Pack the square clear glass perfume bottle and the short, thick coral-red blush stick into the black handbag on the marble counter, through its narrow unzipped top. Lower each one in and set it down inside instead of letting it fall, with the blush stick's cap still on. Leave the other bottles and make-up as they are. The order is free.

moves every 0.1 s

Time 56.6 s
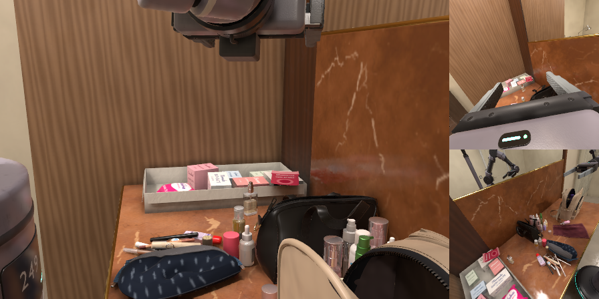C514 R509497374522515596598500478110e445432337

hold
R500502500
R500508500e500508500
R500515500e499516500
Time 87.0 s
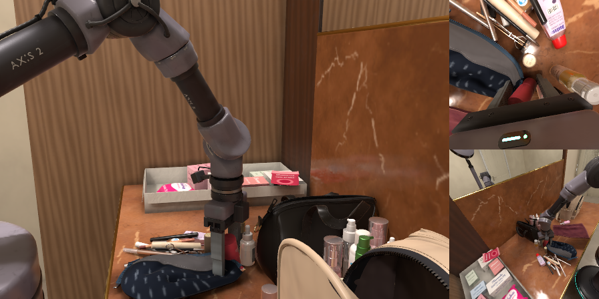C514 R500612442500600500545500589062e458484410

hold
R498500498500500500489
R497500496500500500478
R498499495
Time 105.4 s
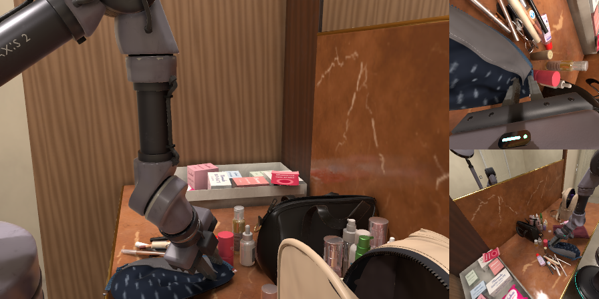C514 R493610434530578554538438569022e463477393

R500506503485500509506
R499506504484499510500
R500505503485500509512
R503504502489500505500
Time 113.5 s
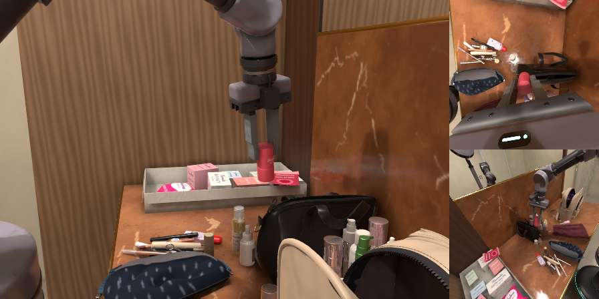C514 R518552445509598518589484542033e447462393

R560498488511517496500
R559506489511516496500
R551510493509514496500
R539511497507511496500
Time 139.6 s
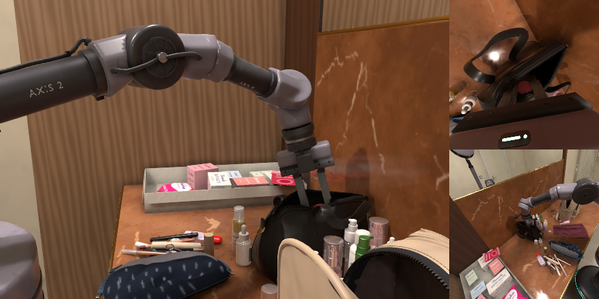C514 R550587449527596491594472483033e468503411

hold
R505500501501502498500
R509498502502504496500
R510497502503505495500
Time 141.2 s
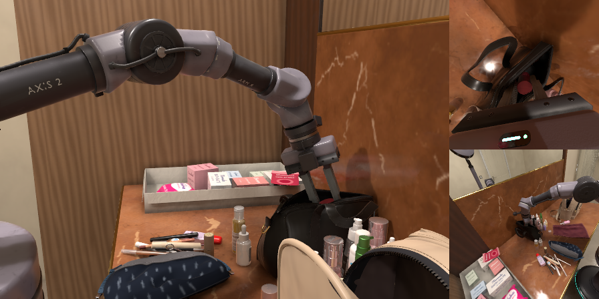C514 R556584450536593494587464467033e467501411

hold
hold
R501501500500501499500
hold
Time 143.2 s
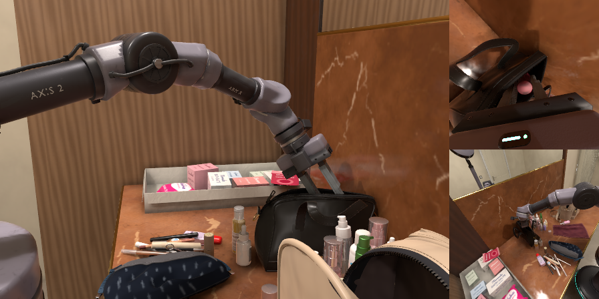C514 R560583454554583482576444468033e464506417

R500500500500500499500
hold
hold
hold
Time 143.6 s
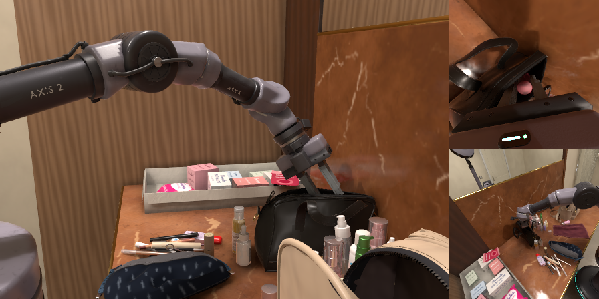C514 R560583454554582482576443468033e464505417

hold
hold
hold
hold
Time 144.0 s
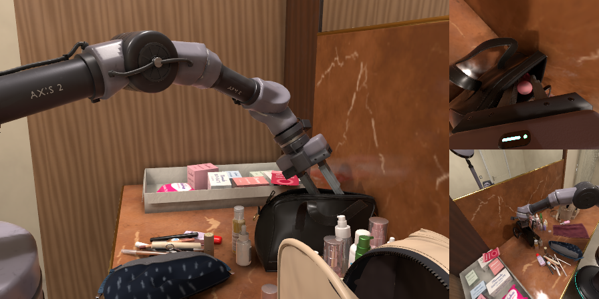C514 R560583454554582482576443468033e464505417

hold
hold
hold
hold
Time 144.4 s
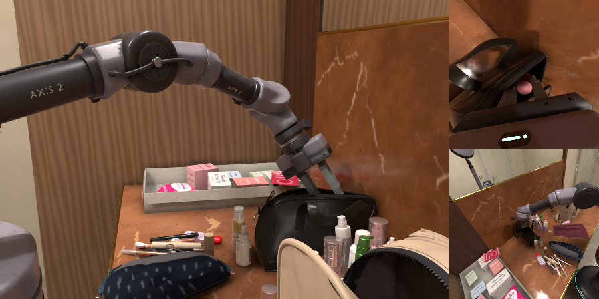C514 R560583454554582482576443468033e464505417

hold
hold
hold
R499504498498497503500
R497508497497493506500
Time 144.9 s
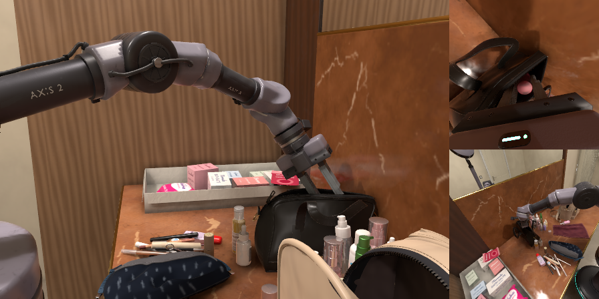C514 R560583454554582482576443469033e464506417

R496510496496489508500
R496508495496487508500
R496506495496485509500
R495504495495483511500
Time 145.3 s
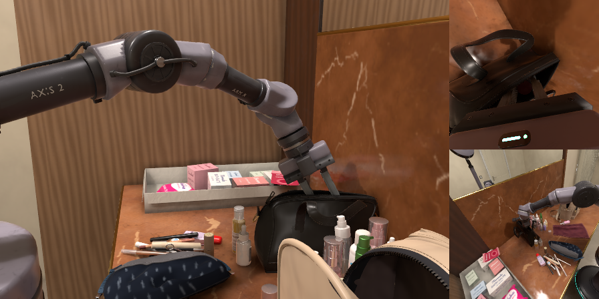C514 R558587452547587486586451487033e466505414

R495502495496481510500
R496502496497482508500
R497500497499489505500
R499500499
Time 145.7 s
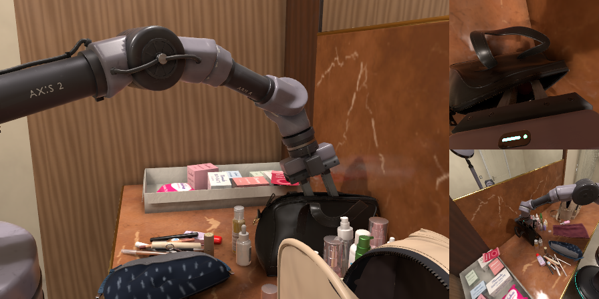C514 R556588450538592492592464514033e467503412

hold
hold
hold
hold
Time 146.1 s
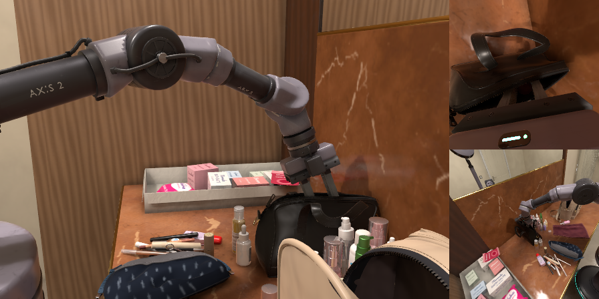C514 R556588450537592492592464515033e468503411

hold
R495502499500499503500
R490505498500499506500
R487507497501499508500
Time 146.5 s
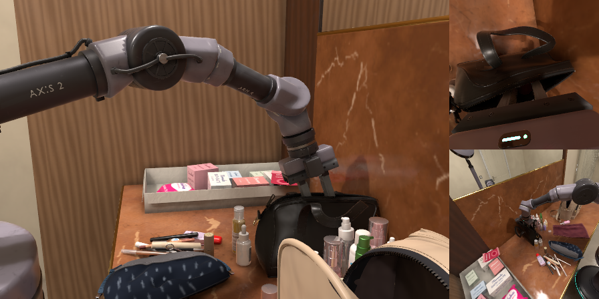C514 R553590450532595493594469515033e468504411

R486509497501499508500
R486511498502498508500
R487512498502498508500
R490511499501499507500
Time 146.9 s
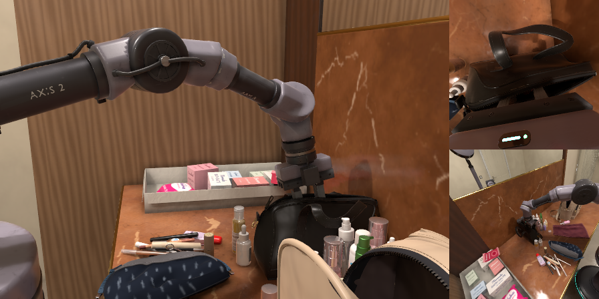C514 R547595449521598495597480517033e469505410

R493510499501500505500
R496509499502501503500
R497508499
R498507500
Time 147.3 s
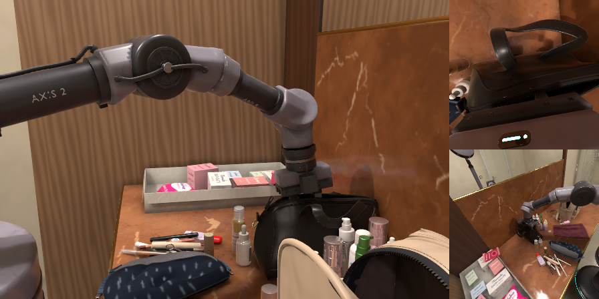C514 R545598448516599497597484516033e470507409

R499505501
R501503500
R501502500
hold
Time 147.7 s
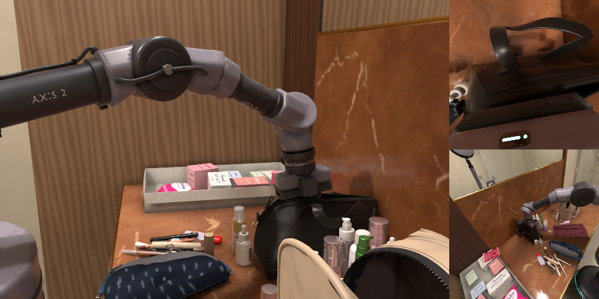C514 R545600448517599497597484516033e470508409

R500501500
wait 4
R500501500
R500502500
hold
R500502500
hold
hold
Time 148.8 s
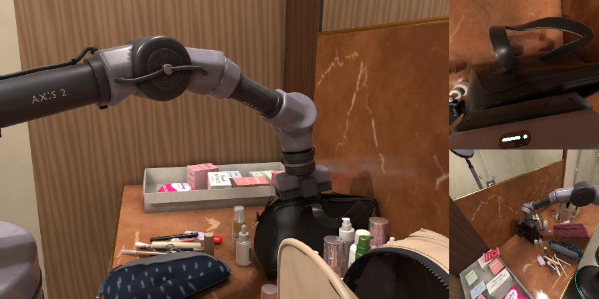C514 R545600448517599497597484516033e470508409

R500502500500500500509
R500501500500500500514
R501501500500499500507
R502501500500499500512
R503500501
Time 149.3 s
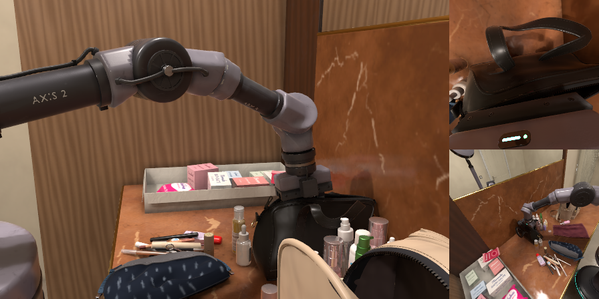C514 R545600448517599497597484517047e470508409

hold
hold
R501500500
hold
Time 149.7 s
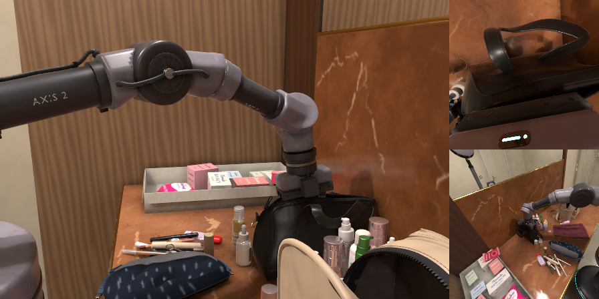C514 R546600449517599497597484517048e471509410

R500499500
R499494500
R498488500
R496481500
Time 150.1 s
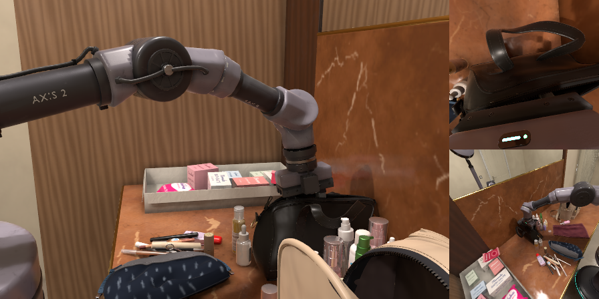C514 R546597449517598497597484517048e470507409

R495475501501500500500
R496473501502500499500
R496471501502500497500
R495469501502500496500
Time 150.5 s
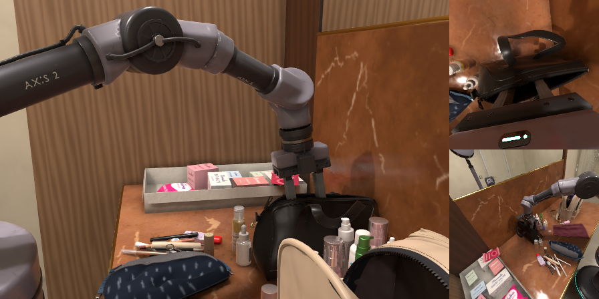C514 R544586449520598499597480516048e467495408

R495467500502500497505
R495465499503500496500
R494463498503499494506
R491463492502499492500
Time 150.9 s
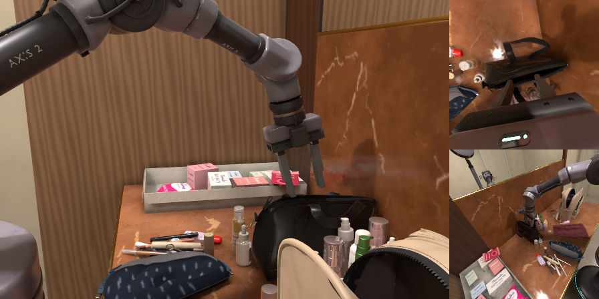C514 R542572449526596504595473516054e460480404

R489464486502499492504
R487466482503499491500
R486470479503499491500
R487476481502499493500
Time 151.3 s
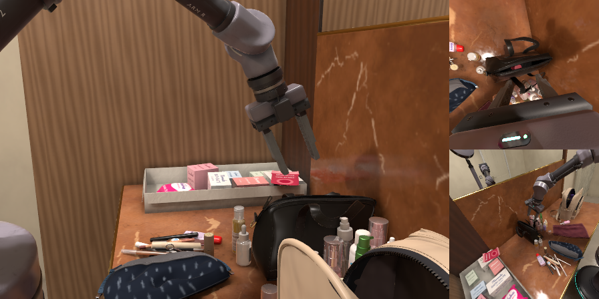C514 R536555441542590509589457516058e446462395

R490483485501499495500
R494492491
R498498497500500500505
hold
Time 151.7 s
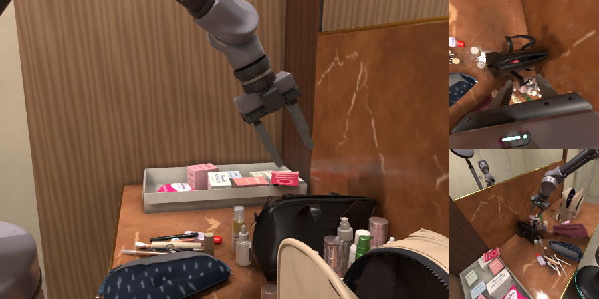C514 R533550437546588511587453516058e441457390

hold
hold
R500500500500500500497
hold
hold
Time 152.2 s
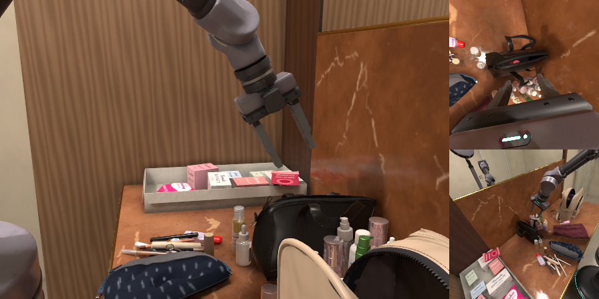C514 R533550437546588511587453516063e441457390

R500500500500500500507
hold
hold
hold
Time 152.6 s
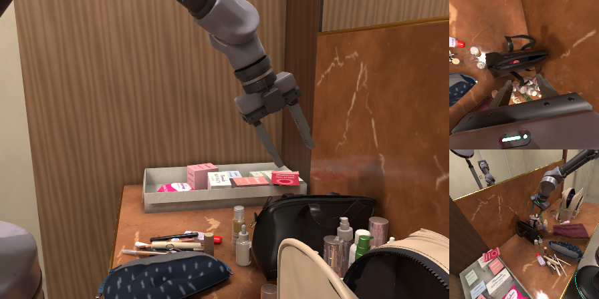C514 R533550437546588511587453516060e441457390

hold
hold
hold
hold
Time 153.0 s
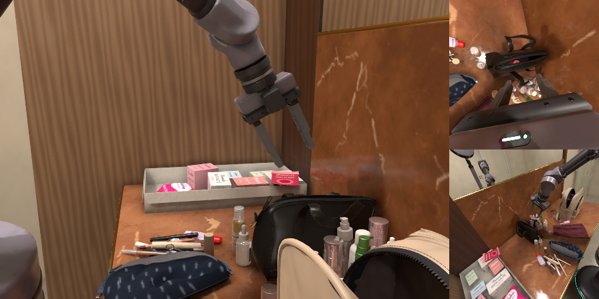C514 R533550437546588511587453516060e441457390

done
